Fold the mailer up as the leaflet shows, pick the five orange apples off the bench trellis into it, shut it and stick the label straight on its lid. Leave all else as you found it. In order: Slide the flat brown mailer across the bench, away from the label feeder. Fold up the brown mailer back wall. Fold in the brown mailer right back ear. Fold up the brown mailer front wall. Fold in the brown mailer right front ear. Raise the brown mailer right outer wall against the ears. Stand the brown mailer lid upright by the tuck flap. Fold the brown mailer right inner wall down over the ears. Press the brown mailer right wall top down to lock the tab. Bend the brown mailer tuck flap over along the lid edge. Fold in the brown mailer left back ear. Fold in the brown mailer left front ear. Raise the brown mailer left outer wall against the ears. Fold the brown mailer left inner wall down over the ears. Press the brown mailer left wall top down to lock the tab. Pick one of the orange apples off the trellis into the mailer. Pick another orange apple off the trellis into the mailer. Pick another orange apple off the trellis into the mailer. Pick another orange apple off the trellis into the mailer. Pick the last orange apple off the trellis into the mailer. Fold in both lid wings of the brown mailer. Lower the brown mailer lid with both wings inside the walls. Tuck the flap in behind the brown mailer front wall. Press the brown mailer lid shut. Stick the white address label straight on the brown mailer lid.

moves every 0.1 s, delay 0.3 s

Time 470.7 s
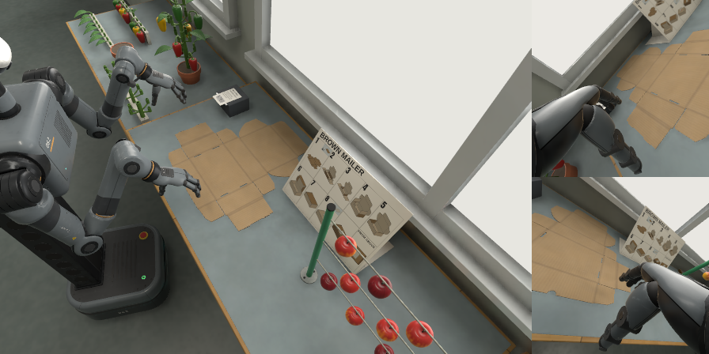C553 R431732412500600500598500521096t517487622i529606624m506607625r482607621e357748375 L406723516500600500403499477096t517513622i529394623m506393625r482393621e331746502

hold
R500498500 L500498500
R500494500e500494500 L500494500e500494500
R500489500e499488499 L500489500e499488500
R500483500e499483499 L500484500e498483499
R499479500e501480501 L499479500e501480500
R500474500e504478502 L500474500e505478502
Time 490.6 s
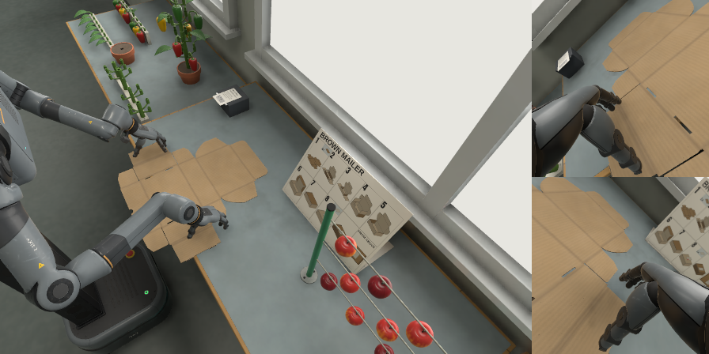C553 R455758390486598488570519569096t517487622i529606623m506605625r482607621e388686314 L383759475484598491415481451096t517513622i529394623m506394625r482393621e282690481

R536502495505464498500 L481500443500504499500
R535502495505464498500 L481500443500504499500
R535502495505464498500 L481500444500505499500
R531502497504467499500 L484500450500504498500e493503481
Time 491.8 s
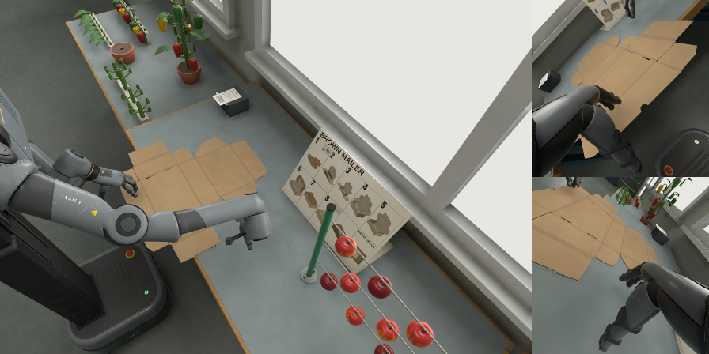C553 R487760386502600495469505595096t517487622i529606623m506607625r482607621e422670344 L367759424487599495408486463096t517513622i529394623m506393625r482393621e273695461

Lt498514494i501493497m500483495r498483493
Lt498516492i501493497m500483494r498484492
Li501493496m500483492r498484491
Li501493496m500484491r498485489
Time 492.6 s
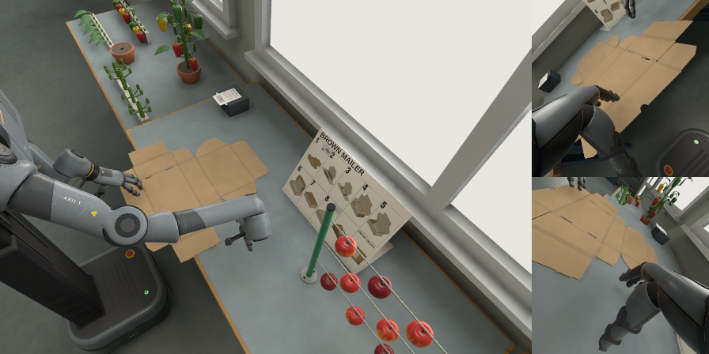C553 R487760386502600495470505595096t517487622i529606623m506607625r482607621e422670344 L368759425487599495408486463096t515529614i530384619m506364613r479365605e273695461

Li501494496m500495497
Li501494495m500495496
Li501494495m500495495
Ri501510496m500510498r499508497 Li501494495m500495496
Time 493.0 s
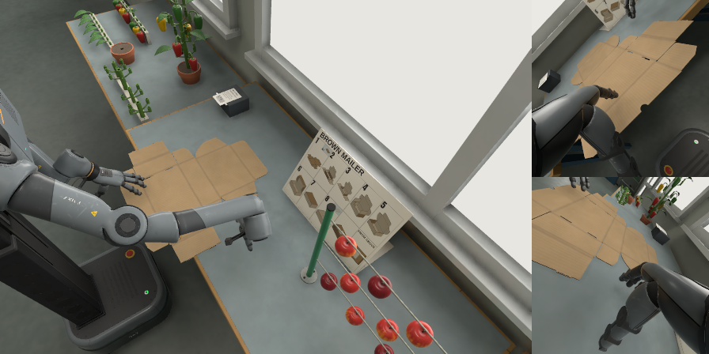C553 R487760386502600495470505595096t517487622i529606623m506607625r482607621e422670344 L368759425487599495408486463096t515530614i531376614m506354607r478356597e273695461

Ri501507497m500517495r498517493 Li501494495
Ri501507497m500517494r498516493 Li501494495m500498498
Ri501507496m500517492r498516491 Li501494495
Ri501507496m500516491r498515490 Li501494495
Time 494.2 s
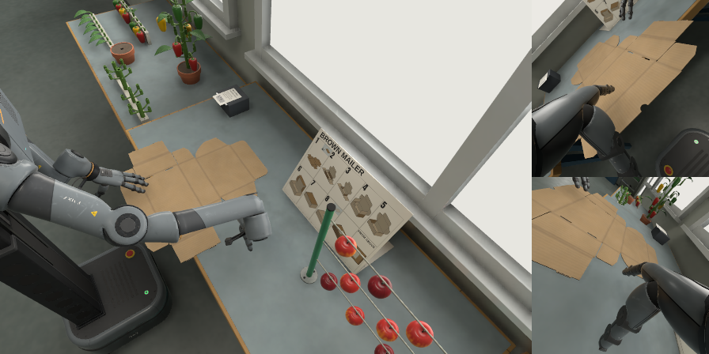C553 R487760386502600495470505595096t517487622i531623615m506645608r478644598e422670344 L368759425487599495408486463096t515530614i533363604m506347601r478356597e273695461

Ri501506495m500504496 Li501495494
Ri501506495 Li501495494
Ri501506495 Li501495494
R499499500i501506495m500501499 Li501495494
Ri501506495 Li500497496
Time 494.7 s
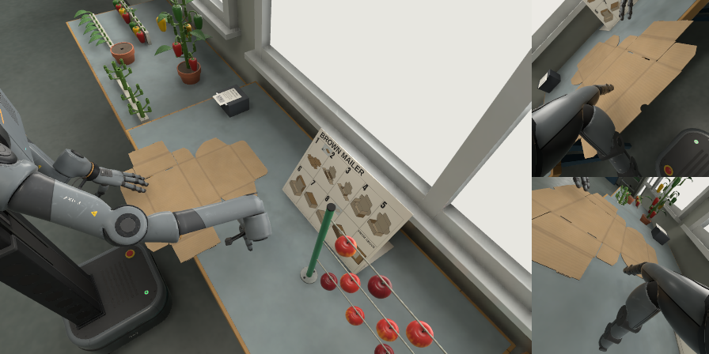C553 R487760386502600495470505595096t517487622i531627612m506651603r478644597e422670344 L368759425487599495408486463096t515530614i533360600m506347601r478356597e273695461

Ri501506495 Li500499499
Ri501506495 Li500501501
Ri501506494 Li500502502
R500503500i501505494 L499504500
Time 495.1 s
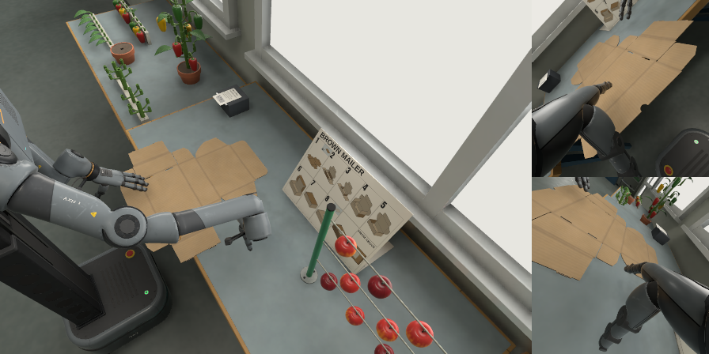C553 R487760386502600495470505595096t517487622i532631609m506652601r478644597e422670343 L368759425487599495408486463096t515530614i534355594m506347601r478356597e273695461

R499507500i501505494 L498512499
R498509501i501505494 L498521498
R498511500i501505494 L497527498
R499511500i501505494 L497525498
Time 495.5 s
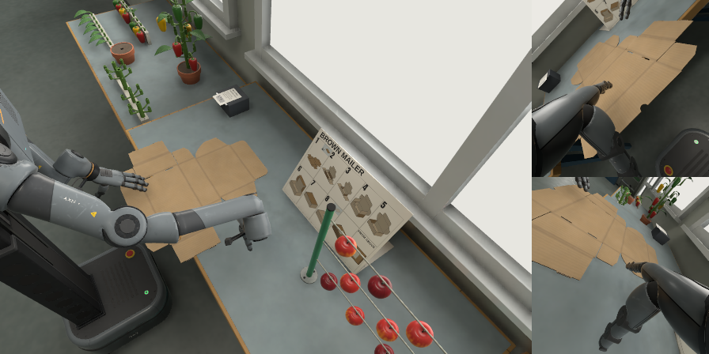C553 R487761386502600495470505595096t517487622i532636604m506652601r478644597e422671345 L367760425487599495408486463096t515530614i533357596m506347601r478356597e273695461

R499510501i501505494 L498520499
R498508501i501505494 L500516500
Ri501505494 L501515502m500501502
Ri501505494 L502512502m500503505
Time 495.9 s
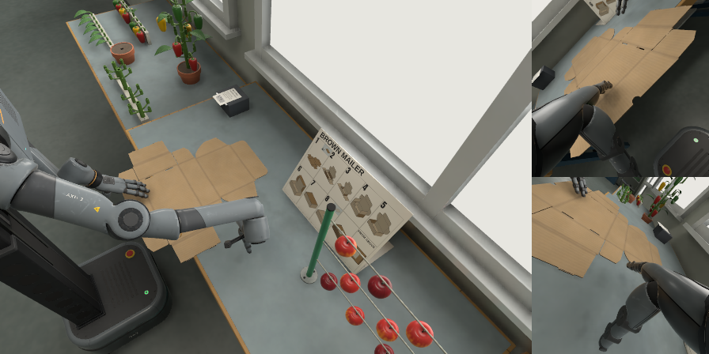C553 R486765386502600495470505595096t517487622i533639601m506652601r478644597e423670351 L366770423487599495408486463096t515530614i533357596m506347600r478356597e274696459

Lm500505507
Lm500506507
R500500500i500500499
Ri500499500 Lm500498497
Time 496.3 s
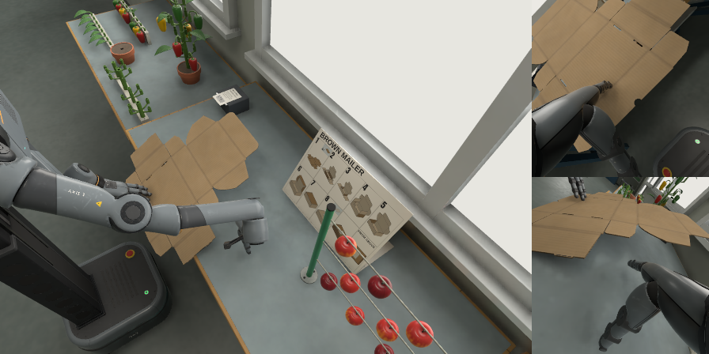C553 R486767386502600495470505595096t517487622i533644596m506652601r478644597e423670353 L367776424488599496408487463096t515530614i533357596m506346601r478356597e275696458

Ri500498502 Lm500495493
Lm500495493
Lm500495493
R498501505500499500500 Lm500497495
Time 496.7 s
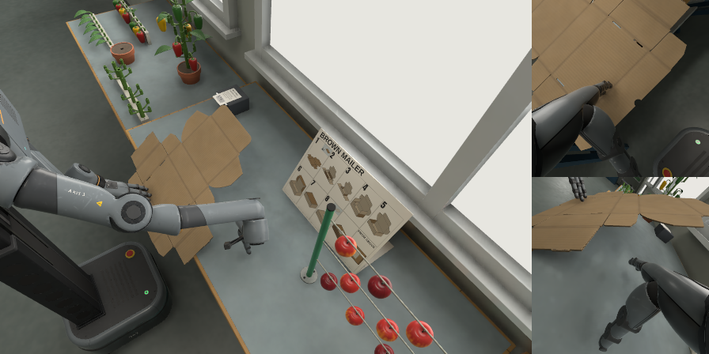C553 R486767386502600495470505595096t517487622i533644595m506652601r478644597e423670353 L367775424488599495408487463096t515530614i533357596m506348603r478356597e275696458

R495503513500498500500 Lm500499498
R491503525500496500500 Lm500502503
R488502536500494500500 Lm500504507
R486501541500493500500 L501501502499501501500m500505507
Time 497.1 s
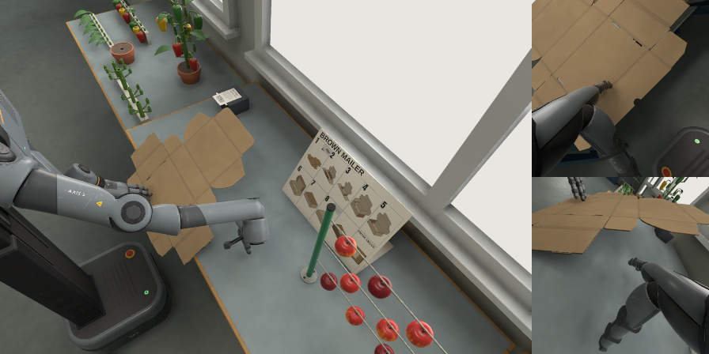C553 R485767387502600495469505595096t517487622i533643596m506652601r478644597e423671354 L367776424488599495408487463096t515530614i533357596m506344597r478356597e275696458

R485500544500492500500 Lm500506508
R487500539500493500500 Lm500508509
R489500532500495500500 L499501500m500508508
R493499520500496500500 L502495499499498501500m500501501
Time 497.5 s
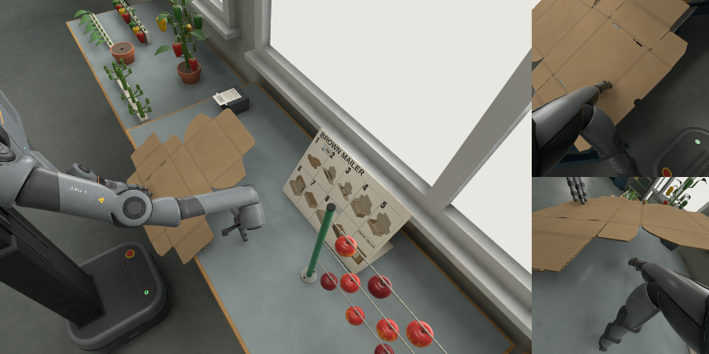C553 R479768403502600495460505592096t517487622i533643596m506652601r478644597e421672361 L367775424488599495408487463096t515530614i533357596m506346601r478356597e275696459

L508486498499497501500m500496494e506503498
R500500501 L519481501500496501500m500495493e512505499
L527481506500496501500m500495493
Rm500501500 L532482511500497501500m500498497
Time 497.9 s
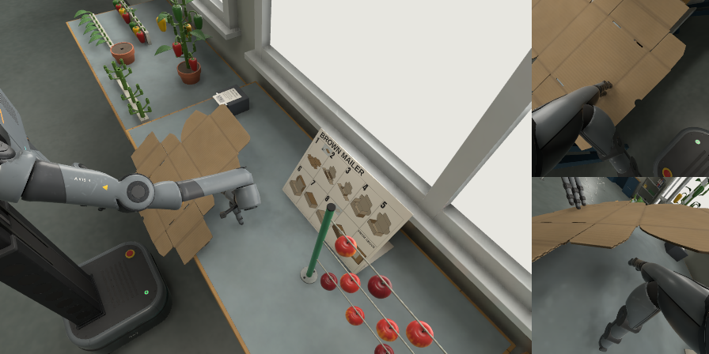C553 R475768415502600496453505588096t517487622i533643596m506652601r478644597e421671369 L368774424488599495408487462096t515530614i533357596m506351606r478356597e275697458

Rm500499502 L533483513500497502500m500499500
R498500499m500498503 L531486514498497504500m500501502
R494500496m500498502 L528490515496498507500m500502503
R491500493m500500499 L519499511497500507500
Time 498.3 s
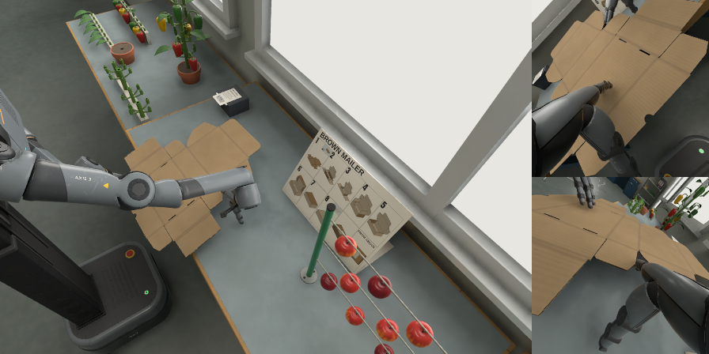C553 R475768415502600496453505588096t517487622i533643596m506653601r478644597e421671369 L380766427487599494411486457096t515530614i533357596m506345599r478356597e284700457

R490500493m500501498r500500499 L508510504
R491500495500500500500m500503497e498504480 L501518501500500501500e506500502
R494499499m500505495 L499521501
Rm500505494 L499524502
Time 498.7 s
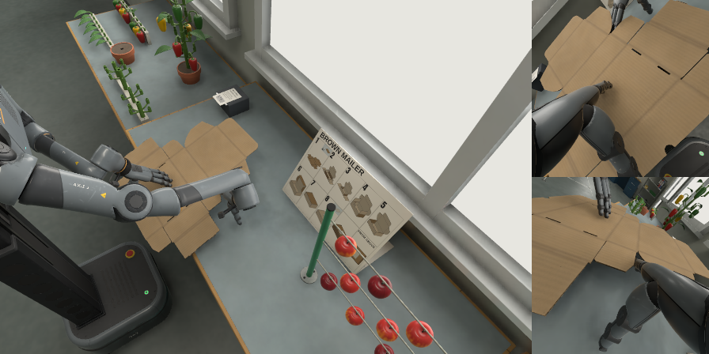C553 R473768413502600495454505588096t517487622i533643596m506651604r478644597e419676358 L389763432479597489413476456096t515530614i533357596m506348602r478356597e294701457

Ri500501499m500504494 L499526502m500502503
Ri500502497m500505493 L499521500m500505507
Ri500503496m500505493
Ri501504495m500505493 L500515502i500502502m500511514r500501502
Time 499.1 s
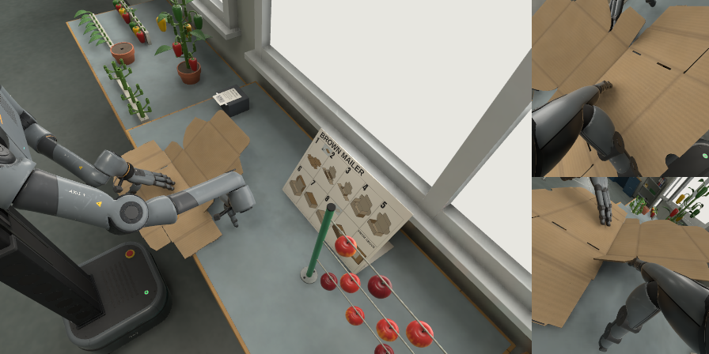C553 R471768412503600494454506589096t517487622i533642598m506654600r478644597e419676355 L390770432482598491413480455096t515530614i533357596m506343596r478356597e294701457

Ri501504495m500504493 Li500503504m500512515r500503504
Ri500503497 Li499504505m500511514r500504505
R499497510501497500500i500501499m500503494 L498513502m500510512r500504504
R496493520501492500500i500500501m500504493 L498512502m500507509r500502502
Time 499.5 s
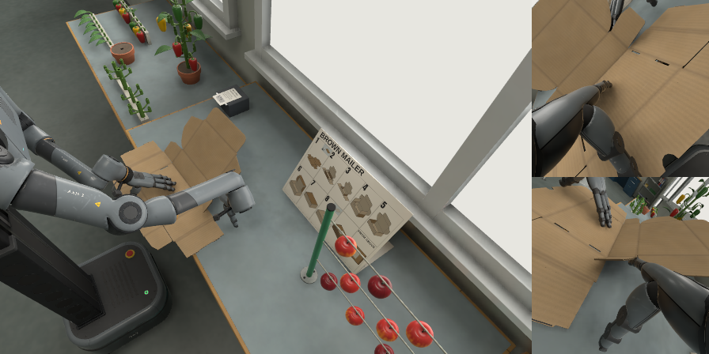C553 R471768411503600495454506589096t517487622i533644595m506658595r478644597e419676355 L390772432487599493412485454096t515530614i533357596m506342596r478355596e293701457

R491488521501491501500i500498501 Li500502502m500504505r500500499
R486485513500492501500i500501497 Li500501500m500501501r500499498
R483482501500494500500i501505494m500504493 Li500500499m500499499r500499498
R480481494501496500500i501505494m500503496 Li500500499m500498497
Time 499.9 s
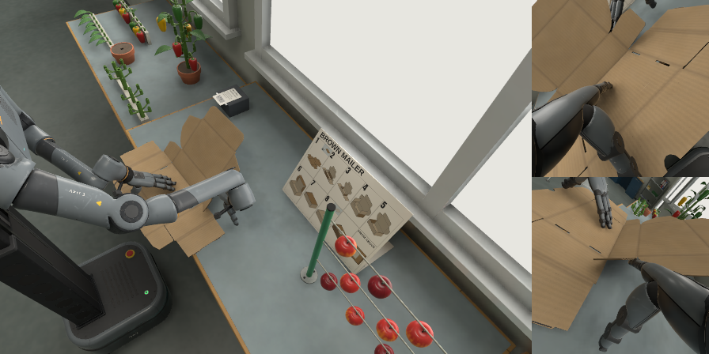C553 R470766415503600495449506586096t517487622i533642598m506658595r478644597e419675357 L391771433487599494413485454096t515530614i533358598m506343597r478356598e293701457

R479482492501497501500m500498502 Li500502502m500498497r500502502
R477483492i501505494m500495508 Li499505506m500502502r501504506
R476487491500498501500m500492511 Lm500505507
R474492490i501505494 Li499504507m500508513
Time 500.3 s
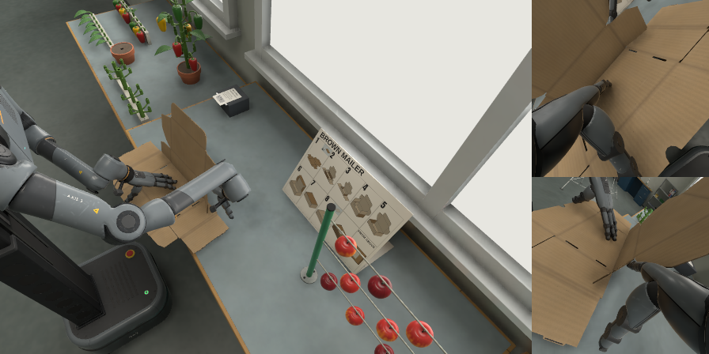C553 R463759414504600495444506583096t517487622i533639602m506662589r478644596e417677343 L390772433486599493413484453096t515530614i534355592m506339591r478353593e293701457

R475498489500499502500i501505494m500496505 Li499504507m500509513r501507509
R477504488500500501500i501505494 Li499505506m500510513r501509510
R479509490499501500500i501506494 Li499506507m500513515r501508508
R481512492498503500500i501506494 Li500500499r500501501
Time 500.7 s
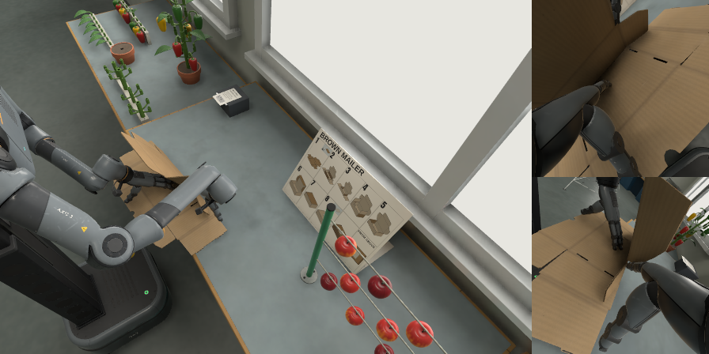C553 R453756408506600493444509583096t517487622i532635606m506654600r478644596e413677330 L390771432487599493413485454096t515530614i533356595m506341593r478355596e293701457

R486510495498502501500i501506494 Li501495494m500511512r500497496
R491506499 Lm500513514r499496493
R494504501500498501500i501506494 Li501495494m500514514r499496493
Ri501506494 Li501495494m500513515r500496494
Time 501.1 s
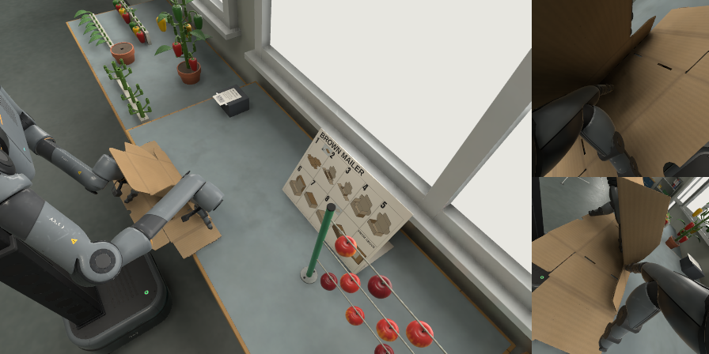C553 R447760402507599490450512586096t517487622i532633607m506653602r478644597e408678324 L391771432487599493412485455096t515530614i533361601m506345598r478358600e293701457

R500500503499496501500 Lr500499500
R508495506500495501500 Li500500499m500513514r500502504
R518492509500494501500 Li500501501m500510512
R529493512501494501500i501506494 Lm500508510
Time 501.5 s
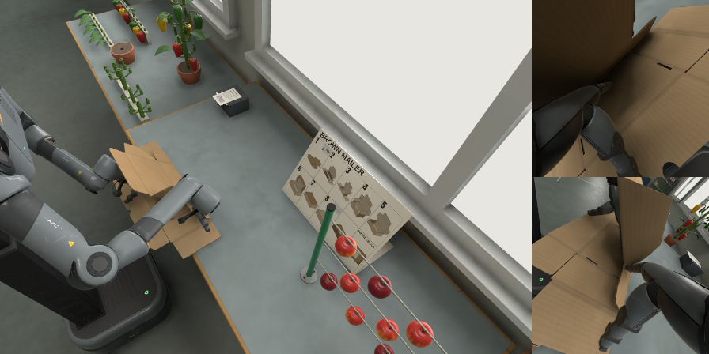C553 R446760402506599490451511586096t517487622i532633607m506653602r478644597e408678324 L391771432486599493412485455096t515530614i534354593m506343597r478353592e293701457

R534497512501495501500 Lm500509511
R534503510i501506494 Li501495494m500507509r500502503
R529509508500500500500i501505494 Lm500506508r500503504
R522511506500503499500i501505494 Li501495493m500505506r500504505
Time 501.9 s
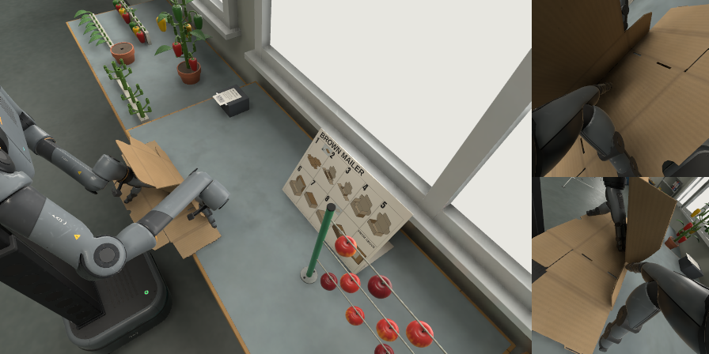C553 R455757405505599492445510583096t517487622i532635605m506653602r478644596e414677333 L390771432486599493412485455096t515530614i533357596m506343596r478355596e294701457

R516511505499503499500i501505494 Li500499498m500504505r500502502
R512511505499503500500m500500499 Li500501502m500503504r500499499
R513511501499504499500i501504494 L495508502496499508500i499504505m500500501r500498496
R518511493497505498500i500501498 L491500500497497506500i499504505m500499498r500497495
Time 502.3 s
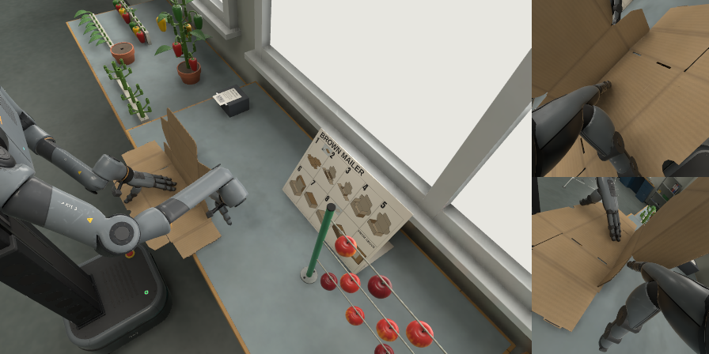C553 R466760408505599492446510584096t517487622i533640600m506653602r478644596e418676344 L390771432486599493412484456096t515530614i534352590m506343596r478355597e294701457

R520511486496507498500i500501499 L487489498499495502500r499496493
R520510485496507498500i500502497 L483478495500494498500i500502502m500504506
R513506488497505498500 L479474500501503497500m500506508r500497495e476493510
R505502495i500501498m500500501 L478477510501516498500r500500499e476488531
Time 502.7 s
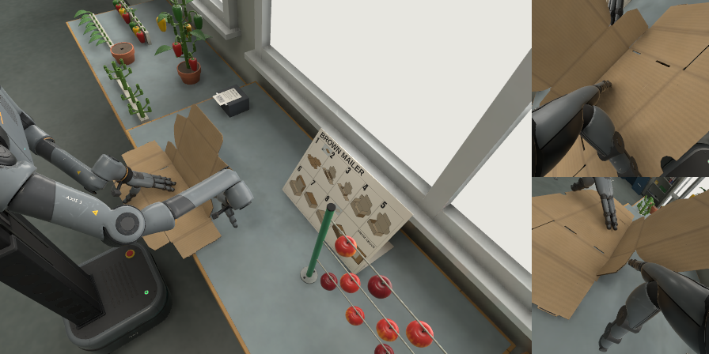C553 R472765406506599488452514587096t517487622i533643597m506653601r478644596e419676349 L388770431485599492413483453096t515530614i533356595m506341594r478354595e290701456

Ri500502497 L480483515501521498500m500503504r500500501e479484538
L485486515500520498500e483483534
L490491510500513500500r500500499e490488523
R500500499 L496496503500505500500r500503503
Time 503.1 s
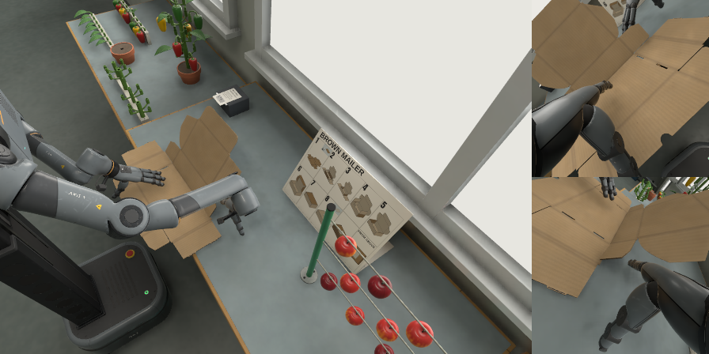C553 R477767402507599484458517589096t517487622i533642597m506653601r478644596e420675352 L380760433489599496408488464096t515530614i533358597m506347601r478353595e280696466

hold
L500500499
Lt501496502i500502503m500504503r501504505
L505502502500504500500t502478510i496538526m500550523r504543524
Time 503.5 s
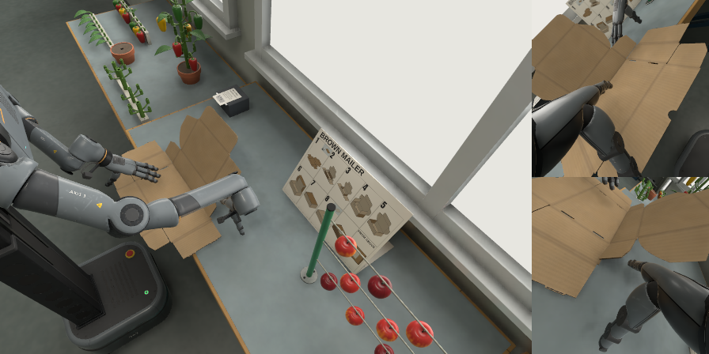C553 R477767402507598484458517589096t517487622i533642597m506653602r478644596e420675352 L376757437490599498403490479096t515530614i533358597m506347602r478355595e277693472

L512503503500511499500t502473510i495548528m500557522r505548524
L521504504499518498500t501477507
L528505505499523497500t500486502i498521506r502518503
L532506506499526496500t500497501i500505501m500499500
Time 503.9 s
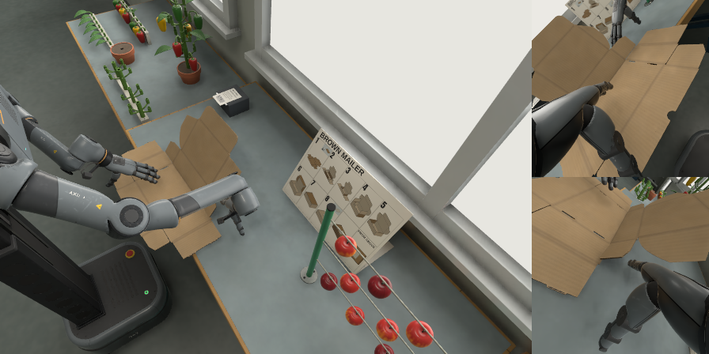C553 R477767402507598484458517589096t517487622i533642597m506653602r478644596e420675352 L378757437490600498402490483096t516519619i531375613m506373619r480377614e280693474

L532506506499527496500t500493502i499507501m500500501
L532506506498528496500t500505499i500501500m500503500
L532506506498528496500t500500499i500501500r500501500
L529505506499524496500t500502498
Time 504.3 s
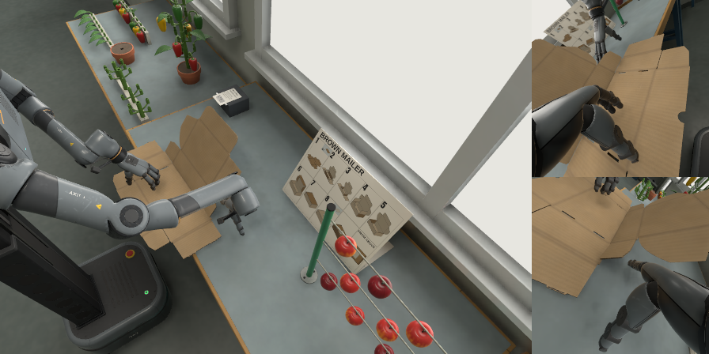C553 R477767402507598484458517589096t517487622i533643597m506653602r478644596e420675352 L390760439495600500402495519081t517501625i528406625m506402625r483406621e294689487

L523503505499519497500m500502500
L515502504499512498500t500498499
L506500502499505499500t500487501i499508500m500505500e514490507
Lt500498500i500499500m500501500
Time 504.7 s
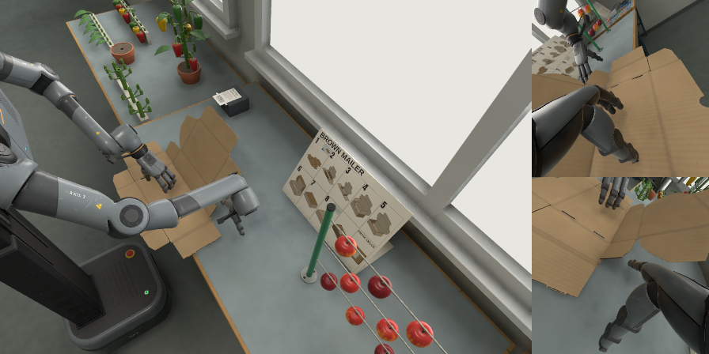C553 R477767402507598484458517589096t517487622i533643597m506653602r478644596e420675352 L404762441500600500416500555078t517501624i528408625m506406625r483407621e313680497

Li500498500m500499500
hold
hold
hold
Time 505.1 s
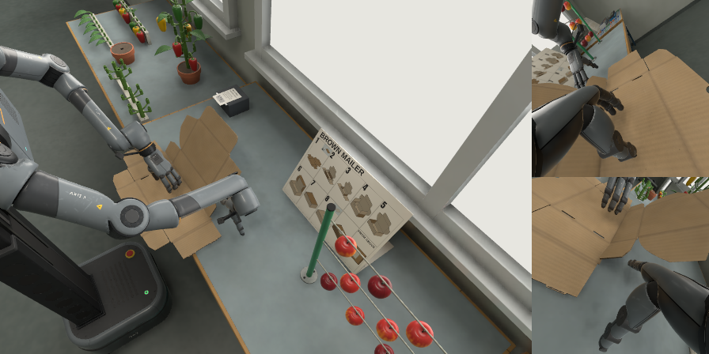C553 R477767402507598484458517589096t517487622i533643597m506653602r478644596e420675352 L406762442502600499421502561069t517495624i527410625m506409625r483407621e317677499

hold
L500500499
hold
hold
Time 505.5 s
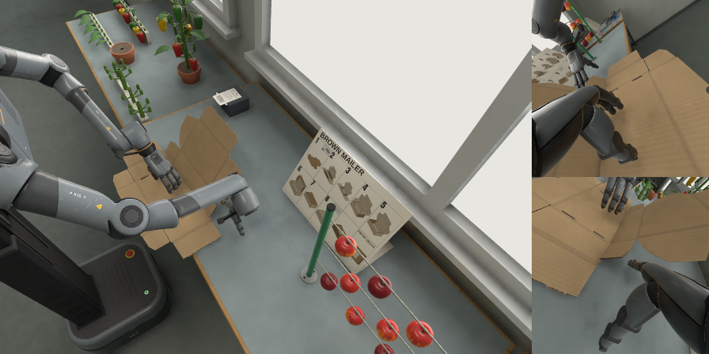C553 R477767402507598484458517589096t517487622i533643597m506653602r478644596e420675352 L406762442501600499421502561075t517499623i528407625m506407625r483407621e317677499

L500502500
L500510499500502500500
R499501500 L500517497500503500500
R495507497500501500500 L500518498
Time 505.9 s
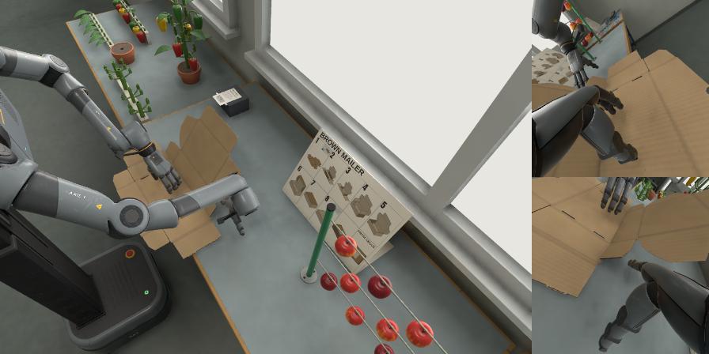C553 R477767402507598484458517589096t517487622i533643597m506653602r478644596e420675352 L406763442501600499421502561075t517499623i528407625m506407625r483407621e317678498

R489511492500502500500 L500515499500501500500
R485504485498502499500 L498513501
R483493481496500498500e492501457 Lt500496501
R480484481496497498500 Lt500495501
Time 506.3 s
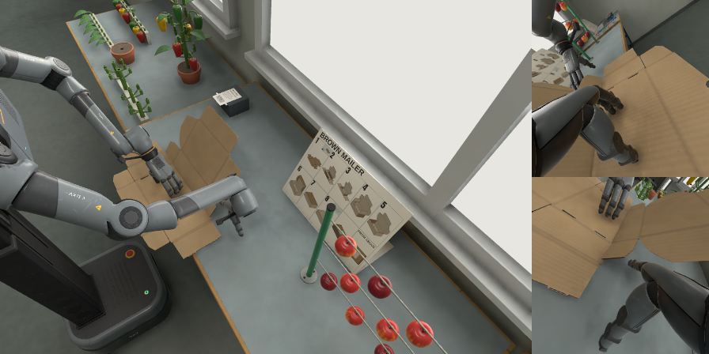C553 R475770401507598484459517590096t517487622i533643597m506653602r478644596e418676349 L407767440502600499423502563078t517503623i528407625m506409624r483407621e320679496

R476479483497495499500i500503496 Lt500494501m500498501
R470479490498496500500i501505494 L496512503t500493501m500497501
R466482497 Lt500492501
R463486503500501501500i501504493 Lt500492501m500496501
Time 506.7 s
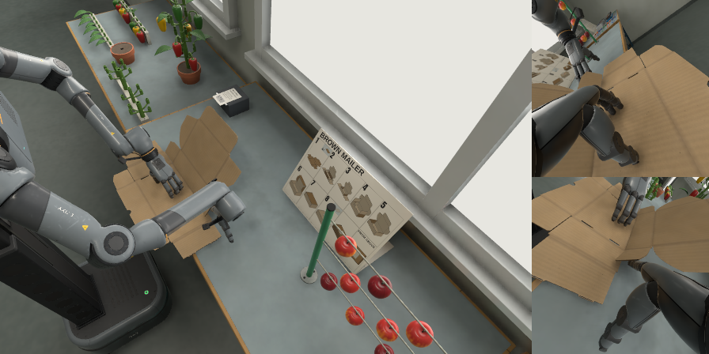C553 R465763392511597479457523587096t517487622i533643597m506653602r478644596e414675330 L407767440502600499423502563079t517503623i528407625m506409624r483407621e320679496

R464489507500502501500i501504494 Lt500491501
R467493512500502501500i500501498 Lt500491501
R472498517499502501500i499496505 Lt499490501i500501499
R478503519499502501500i499494507m500501498 Lm500496501
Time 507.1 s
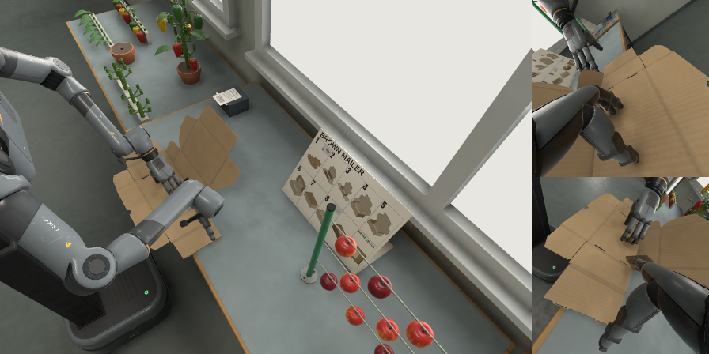C553 R449756392511597479457524587096t517487622i534647590m506653602r478644596e409674317 L407767440501600499423502563079t517502623i528407625m506408624r483407621e320679496

R484505516500501500500i499496505m500502497 Lt499490501m500496502
R492504510m500503496 Lt500489501
R498500503i500500501m500503496 Li500499501
R499492497i500500501m500502498r500500501
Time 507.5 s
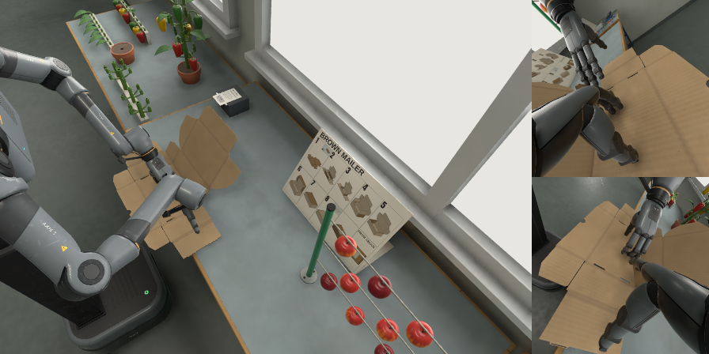C553 R438756399510597478460524588096t517487622i533643595m506652602r478644596e406676317 L407767440501600499423502563078t517501623i528408624m506407624r483407621e320679496

R498484492m500500501 Lt500489501
R500474486m500498502
R503468481m500498503 Lt499488502
R506470481r500501499 Lt499488501
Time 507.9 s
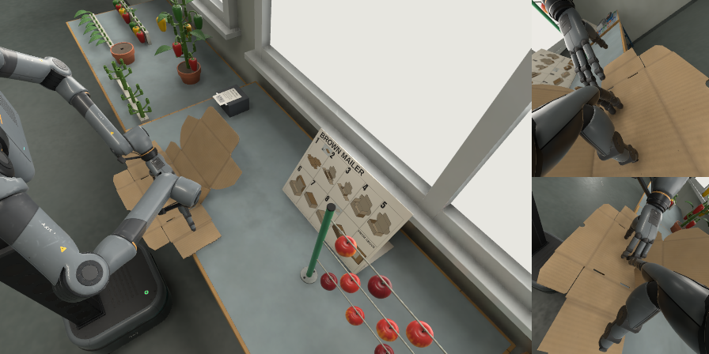C553 R436753398511597478459524588096t517487622i533643596m506655598r478644597e405674314 L407767441502600499423502563078t517501623i528407625m506407625r483407621e320679496

R507478482500501501500r500500499 Lt499488501
R500494479501504502500 Lt500493500i500501500m500500501
R492508474503508502500m500500499 Lt500490501i500504500m500502500
R485518464505511502500m500501499 Lt500485501i500506501m500504500
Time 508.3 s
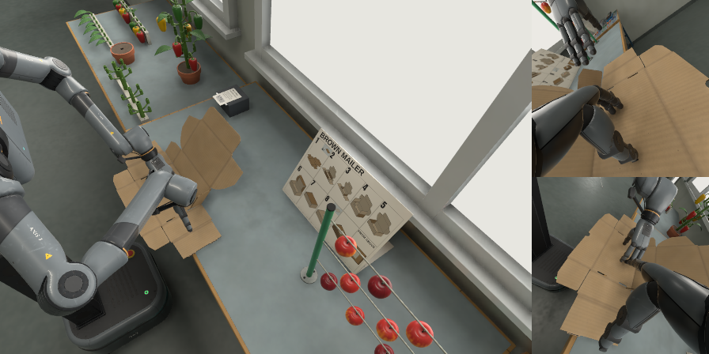C553 R437740390510597479460524588096t517487622i533643596m506654601r478644597e405666306 L407767441502600499423502563077t517500624i528407625m506407625r483407621e320679496

R479522455507513502500m500499500 Lt500485501
R475523454508514502500 Lt500488501i500502500m500502500
R471523459507514502500m500499501 Lt500489501i500501500
R464523471506512502500 Lt500490501
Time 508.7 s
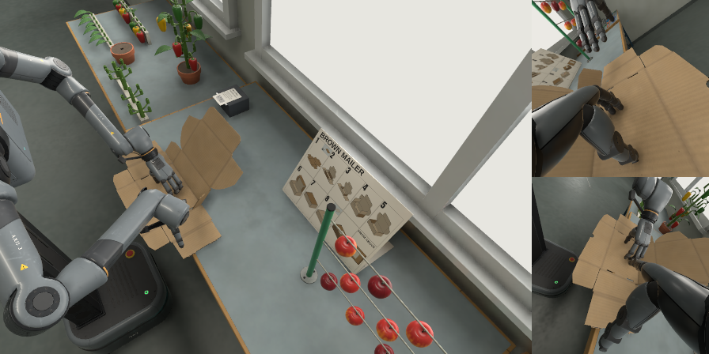C553 R430746375505599485474516595096t517487622i533643597m506654600r478644597e393658293 L407767440502600499423502563076t517501623i527410626m506408624r483407621e320679496

R457522482506509501500 Lt500491501
R450522489505508500500 Lt500492501i500499500m500501501
R447521493505508500500 Lt500493501
R446521494506508501500
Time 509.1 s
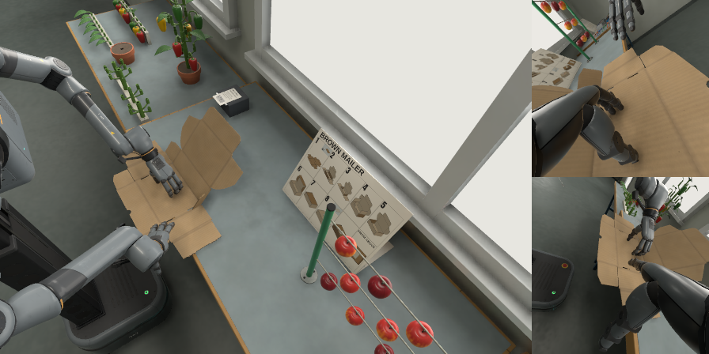C553 R414755361501600495492505600096t517487622i533643597m506653601r478644597e378652283 L407767440501600499423502563076t517502623i527410625m506408624r483407621e320678496

R447520495506507501500
R456517496504506500500
R468513497503504500500e474502501
R483508499502502500500e487501501
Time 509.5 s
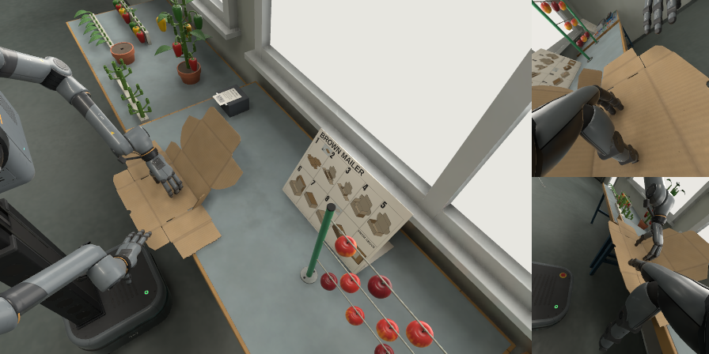C553 R390764358500600504504496600096t517487622i533643597m506653601r478644597e360652281 L407767440502600499423502563076t517502623i527411625m506408624r483407621e320679496

Re496500500
Lt500492501
hold
hold
